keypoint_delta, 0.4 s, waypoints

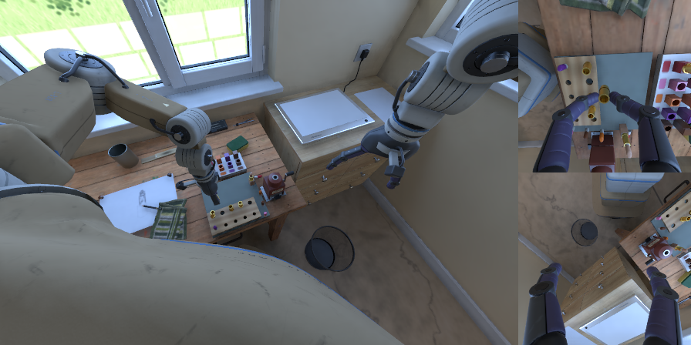R 255 370 229, 0 100 0, -93 0 37, 126, tips 0 -74 146, 0 74 147. L -156 568 262, 0 100 0, -37 0 93, 12, tips 0 14 146, 0 -15 147. Base. Camera 668, 0 84 54, 100 0 0

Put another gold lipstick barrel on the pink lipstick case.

R500500500499500500499500500 L465500614504501490495501512t500496499i500507498 B500500500
